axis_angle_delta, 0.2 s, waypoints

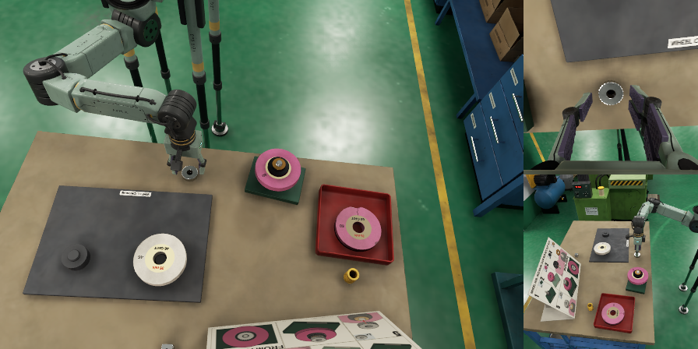R 624 290 48, 0 0 -100, 9 -100 0, 60. Camera 1104 543 951, -49 -5 -87, -22 97 7

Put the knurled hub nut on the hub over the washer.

position: 0.0 0.0 -0.6
